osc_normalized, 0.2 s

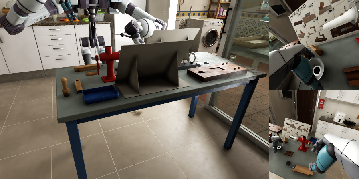R 565 -232 1130, 1 34 -94, 100 0 1, 45, tips 21 26 154, 34 91 155, 9 91 155. L 710 195 833, 0 0 -100, -91 -41 0, 117, tips 21 11 153, 34 -125 155, 9 -128 155. Base. Camera 1776 -312 1230, -81 35 -47, 39 92 1

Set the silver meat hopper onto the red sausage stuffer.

[0.000, 0.000, 0.000, 0.000, 0.000, 0.000, 0.25, 0.000, 0.000, 0.000, 0.000, 0.000, 0.000, 0.000, 0.000, 0.000, 0.001, 0.001, -0.013, 0.000, 0.000, 0.000, -0.97, 0.000, 0.000, 0.000, 0.000, 0.000, 0.000, 0.000, 0.000, 0.000, 0.000, 0.000, 0.000]
